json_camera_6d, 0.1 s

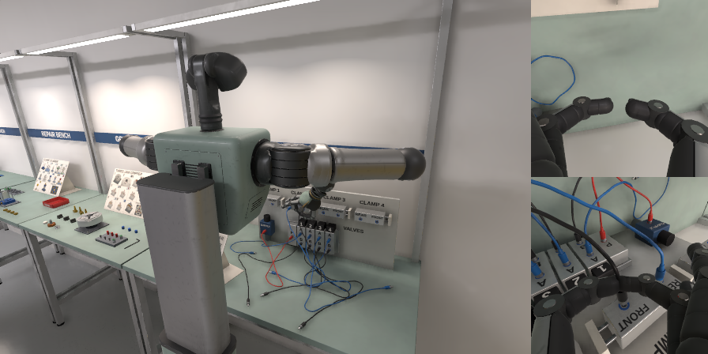R 154 167 1289, -34 63 70, -76 -62 19, 0, tips 0 -8 128, 23 78 145, 0 4 130, -23 78 145. L -310 156 1503, 10 93 35, -66 -20 72, 11, tips 0 15 129, 23 -103 129, 0 -14 130, -23 -103 129. Base. Camera 793, -5 -95 -31
{"right": {"position": [0.154, 0.167, 1.289], "rotation": [-0.555, 0.468, -0.687, -0.759, -0.622, 0.189], "gripper": 0.000, "thumb": [0.000, -0.008, 0.128], "index": [0.023, 0.078, 0.145], "middle": [0.000, 0.004, 0.130], "ring": [-0.023, 0.078, 0.145]}, "left": {"position": [-0.310, 0.156, 1.503], "rotation": [-0.740, 0.304, -0.600, -0.665, -0.196, 0.721], "gripper": 0.011, "thumb": [0.000, 0.015, 0.129], "index": [0.023, -0.103, 0.129], "middle": [0.000, -0.014, 0.130], "ring": [-0.023, -0.103, 0.129]}, "base": [0.000, 0.000, 0.000]}

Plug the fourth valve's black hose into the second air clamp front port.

{"right": {"position": [0.157, 0.167, 1.296], "rotation": [-0.555, 0.468, -0.688, -0.760, -0.622, 0.190], "gripper": 0.000, "thumb": [0.000, -0.004, 0.126], "index": [0.023, 0.077, 0.145], "middle": [0.000, -0.004, 0.125], "ring": [-0.023, 0.077, 0.146]}, "left": {"position": [-0.311, 0.156, 1.503], "rotation": [-0.740, 0.304, -0.600, -0.665, -0.196, 0.721], "gripper": 0.012, "thumb": [0.000, 0.015, 0.129], "index": [0.023, -0.103, 0.129], "middle": [0.000, -0.014, 0.131], "ring": [-0.023, -0.103, 0.129]}, "base": [0.000, 0.000, 0.000]}
